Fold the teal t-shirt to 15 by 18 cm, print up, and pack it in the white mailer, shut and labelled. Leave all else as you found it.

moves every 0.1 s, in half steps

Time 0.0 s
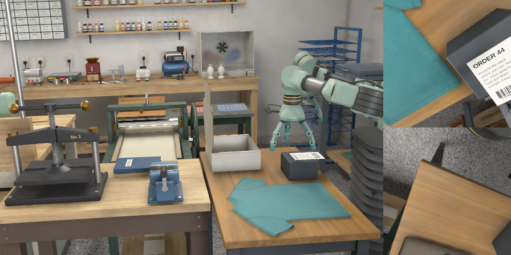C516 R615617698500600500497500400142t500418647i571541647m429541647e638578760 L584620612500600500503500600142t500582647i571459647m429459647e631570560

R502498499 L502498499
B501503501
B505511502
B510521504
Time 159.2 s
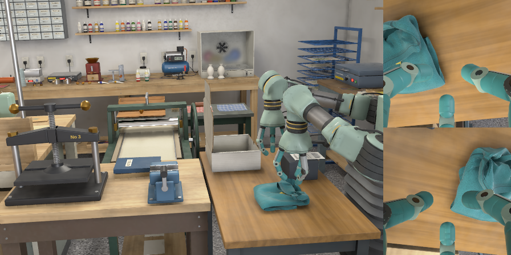C516 R565624602501600491483492402036t500474647i523513647m478513647e591582671 L570624544500600509534509406036t500526647i522487647m478487647e605586481

R461538462502500501500 L451536532
R461540462502502501500 L451538532496500501500
R459540462 L453540531
R464540463502500501500 L457540530
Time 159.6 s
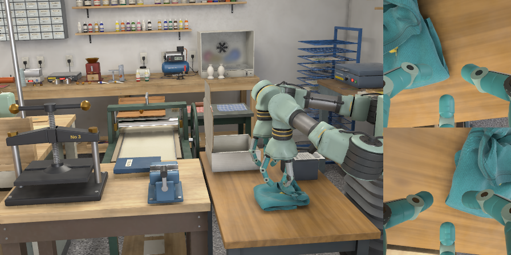C516 R558631595501600493482493402036t500474647i523513647m478513647e587585663 L561631549500600507534507406036t500526647i522487647m478487647e601588488

R467540466502500501500 L461540529499500502500
R475536472 L470538524
R480532477 L477534520498500501500
R488532481 L484532517
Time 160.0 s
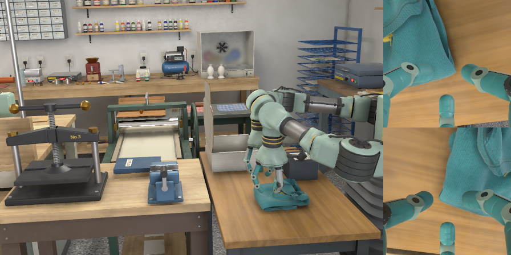C516 R553638590501600494482494402036t500474647i523513647m478513647e585589656 L555638553500600506534506406036t500526647i522487647m478487647e598592494

R493532485 L489530514
R497532489 L495532512
R497530490 L497530509
R500524492 L498524509
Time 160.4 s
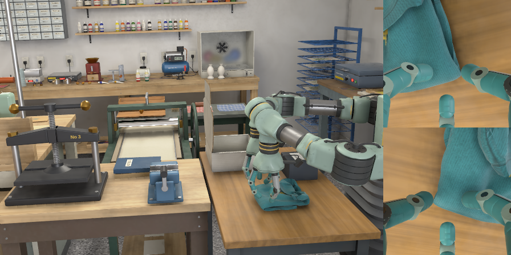C516 R552643588501600494482494402036t500474647i523513647m478513647e584593653 L554643555500600506534506406036t500526647i522487647m478487647e597595497

R500516494 L500516506
L501508504
hold
R502498499
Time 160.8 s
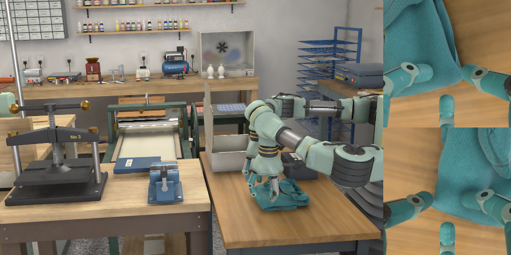C516 R552645587500600494482494402036t500474647i523513647m478513647e584594653 L553645556500600506534506406036t500526647i522487647m478487647e597597497

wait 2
R502500501 L502500499
R502502501 L502502499
R502508499 L502506501
R502512499 L502510501
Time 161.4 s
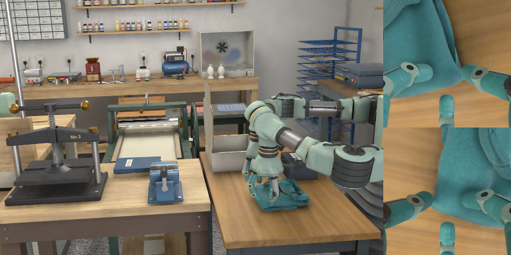C516 R552646587500600494482494402036t500474647i523513647m478513647e584595653 L553646556500600506534506406036t500526647i522487647m478487647e597598497

R503516497 L501514502501500502500
R503516497 L501516502
R503516497 L502516501
R501516498 L502514501
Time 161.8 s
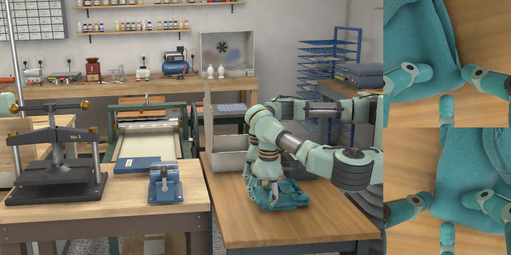C516 R552649587500600494482494402036t500474647i523513647m478513647e584597652 L553649556499600506534506406036t500526647i522487647m478487647e597600497

R502512499 L502512501
R502508499 L502508501
L502504501
Li501500500
